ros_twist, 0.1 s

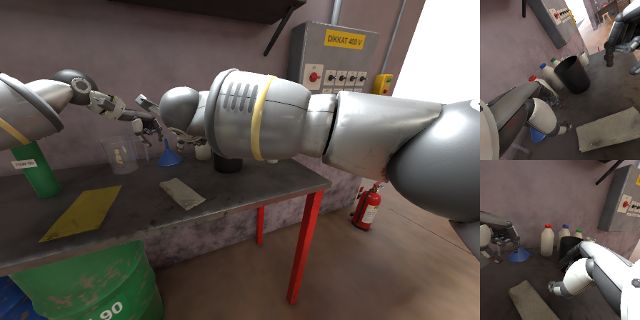R 655 349 1099, 15 61 -78, 97 5 23, 15, tips 12 20 104, 13 59 105, 6 37 63, -9 34 56, -18 33 50. L 663 482 1091, 17 -16 -97, -98 11 -19, 15, tips 12 -21 104, 13 -59 105, 5 -36 62, -8 -34 56, -18 -32 50. Head 24 24. Camera 328 38 1241, 84 37 -40, 41 -91 0

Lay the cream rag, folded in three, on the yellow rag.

right_twist: {linear: {x: 0.008, y: -0.004, z: -0.012}, angular: {x: 0.00, y: 0.00, z: 0.00}}
right_gripper: {position: 0.015}
right_thumb: {thumb_x: 0.000, thumb_y: 0.000, thumb_z: 0.000}
right_index: {index_x: 0.000, index_y: 0.000, index_z: 0.000}
right_middle: {middle_x: 0.000, middle_y: 0.000, middle_z: 0.000}
right_ring: {ring_x: 0.000, ring_y: 0.000, ring_z: 0.000}
right_little: {little_x: 0.000, little_y: 0.000, little_z: 0.000}
left_twist: {linear: {x: 0.011, y: 0.000, z: -0.016}, angular: {x: -0.01, y: 0.07, z: 0.03}}
left_gripper: {position: 0.015}
left_thumb: {thumb_x: 0.000, thumb_y: 0.000, thumb_z: 0.000}
left_index: {index_x: 0.000, index_y: 0.000, index_z: 0.000}
left_middle: {middle_x: 0.000, middle_y: 0.000, middle_z: 0.000}
left_ring: {ring_x: 0.000, ring_y: 0.000, ring_z: 0.000}
left_little: {little_x: 0.000, little_y: 0.000, little_z: 0.000}
head: {pan: 0.00, tilt: 0.00}
